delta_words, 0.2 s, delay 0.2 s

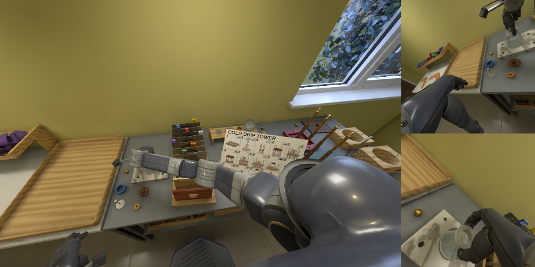R -312 665 430, -3 100 7, -30 -8 95, 52, tips 15 10 124, 24 77 125, 7 77 125, -10 43 56, -22 42 51. L -382 607 29, -9 99 10, 67 13 -73, 96, tips 15 12 123, 21 -106 124, 4 -106 125, -13 -107 122, -28 -104 102. Base. Head -26 46. Camera 782, 0 72 70, 100 0 0

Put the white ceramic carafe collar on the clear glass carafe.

R right 0 tipaway 0 open 17t500492500i499512500m500511500r500499502l501499502 L right 0 B500500500
